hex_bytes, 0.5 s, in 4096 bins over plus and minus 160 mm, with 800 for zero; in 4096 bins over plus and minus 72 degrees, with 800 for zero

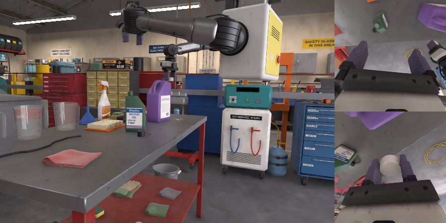R 16 -37 1473, 0 100 0, 75 0 66, 43. L -193 -230 1298, 0 100 0, 58 0 81, 94. Base. Camera 1135, 0 12 99, 100 -2 0

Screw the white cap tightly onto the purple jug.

ADD9E55357FD8026DD982800800800800800800000800800800
